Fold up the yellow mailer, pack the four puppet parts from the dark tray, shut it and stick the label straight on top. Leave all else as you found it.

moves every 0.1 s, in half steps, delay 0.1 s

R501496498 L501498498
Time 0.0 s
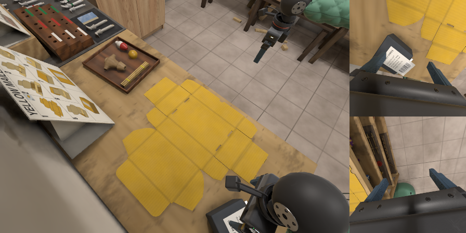C563 R601629393500600500561500579110e726577368 L549623248500600501561499579110e601607138

B500499501
B501497502
L502496499 B502494504
B503490507
B504487510
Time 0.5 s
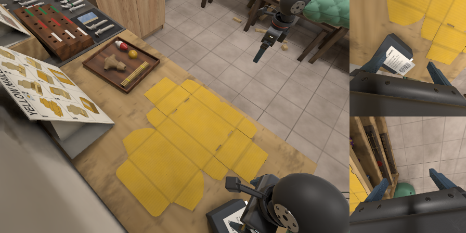C563 R600629394500600500560500580110e725577369 L549623248500600501560499580110e602607139

B504483512
B505480513
B507477516
B507475518
B508471520
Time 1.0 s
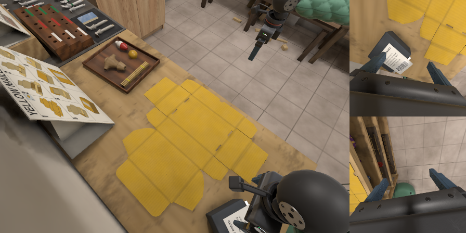C563 R594629397500600500556500583110e721577379 L551623249500600501556499583110e609607142

B509468523
B510466525
B511463526
B512459529
B513457530
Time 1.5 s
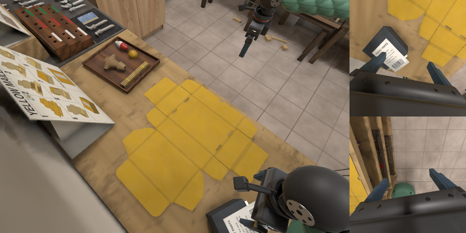C563 R582629403500600500547500588110e709577399 L555623251500600501547499588110e624607152

B514454532
R502498501 B514452534
B515450536
B516448537
B516446538
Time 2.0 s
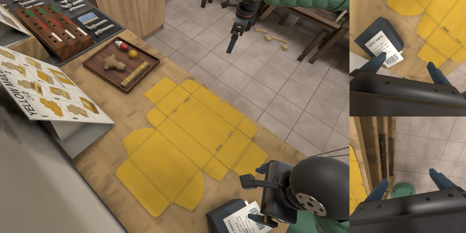C563 R566629409500600500535500594110e692577421 L559623254500600501535499594110e641607165

B517444539
B517444540
B518441542
B519440542
B519439544
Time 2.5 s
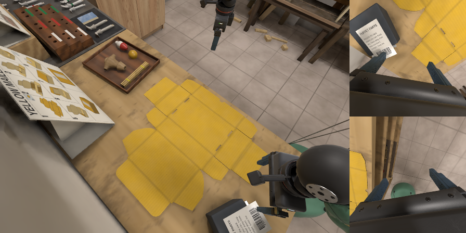C563 R549629413500600500522500598110e675577440 L563623259500600501522499598110e655607180

B519439544
B520437545
B519438544
B520435546
B520436546
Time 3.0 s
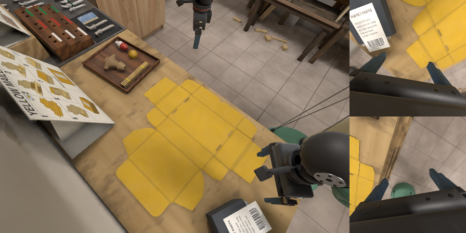C563 R524629414500600500503500600110e640577466 L568623265500600501503499600110e673607207

B520436546
B521434547
B520436545
B520435546
B520436546
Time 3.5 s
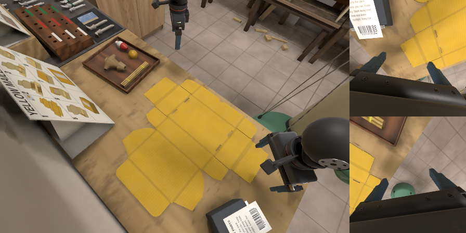C563 R504629412501600500487500599110e613577480 L570623272500600501487499599110e683607228

B519438544
B519438544
B519439544
B519439543
B518442541
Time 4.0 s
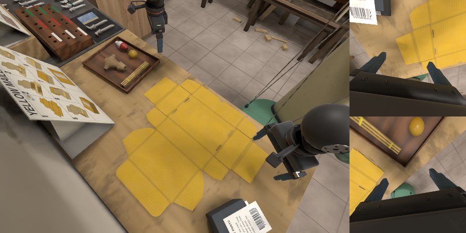C563 R481629405501600500469500595110e572577493 L572623279500600500469499595110e691607260

B518443541
B517446538
B516446538
B516448537
B515451535
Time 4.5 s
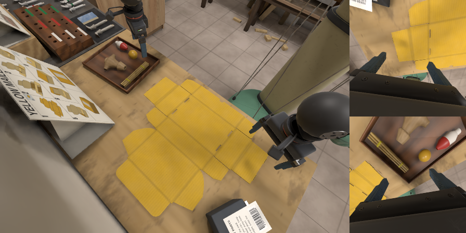C563 R464630396501600500456500590110e541577496 L572623285500600500456500590110e693607284

B514451535
B513455532
B513458530
B512459529
B511462527
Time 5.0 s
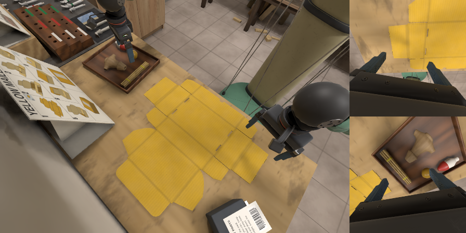C563 R451629387501600500445500584110e516577496 L572623290500600500445500584110e692607303

B511465525
B509468523
B508471521
B508474518
B507476516
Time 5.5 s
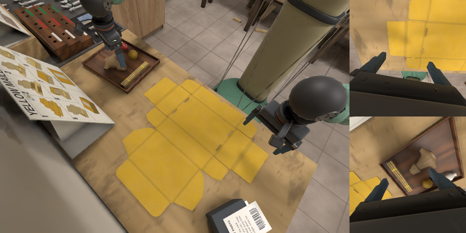C563 R443629381501600500439500579110e501577495 L571623294500600500439500579110e691607315

B505480514
B504484512
B504487509
B503490507
B502493505
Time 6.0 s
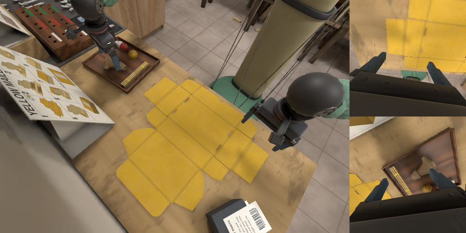C563 R439629377501600500435500576110e490577493 L571623296500600500435500576110e689607323

hold
hold
hold
hold
hold
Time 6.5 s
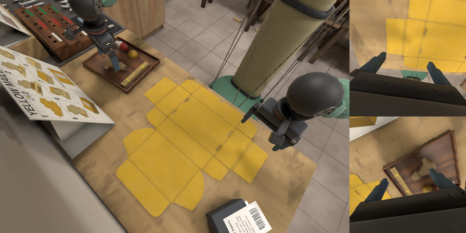C563 R439629376500600500435500576110e488577493 L571623296500600500435499576110e689607324

hold
hold
L501498502
L494500500
L485504498501500502500
L472508495e468496490
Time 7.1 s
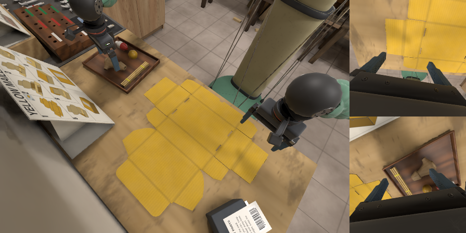C563 R439629376501600500435500576110e488577493 L569624295499600500435499576110e687607324

L459514494501500504500e461494486
L448518493502500506500e453494486
L440520491502498506500e446492485
L431520489502498506500e438488484
L420522488502500508500e429486482
